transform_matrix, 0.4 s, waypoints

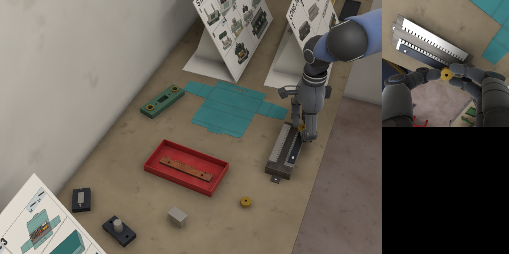R 525 -227 53, 0 1 -100, 70 -72 0, 16, tips 0 -21 158, 15 18 160, -15 18 160. Base. Camera 86 670 987, 50 -52 -69, -73 -69 -1
matrix: 0.718 0.696 0.002 0.525 0.696 -0.718 0.006 -0.227 0.005 -0.003 -1.000 0.053; gripper: 0.016; thumb: 0.000 -0.021 0.158; index: 0.015 0.018 0.160; middle: -0.015 0.018 0.160
base: 0.000 0.000 0.000

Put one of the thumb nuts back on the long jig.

matrix: 0.723 0.691 0.003 0.526 0.691 -0.723 0.006 -0.228 0.006 -0.002 -1.000 0.050; gripper: 0.001; thumb: 0.000 -0.015 0.155; index: 0.015 0.013 0.158; middle: -0.015 0.013 0.157
base: 0.000 0.000 -0.001
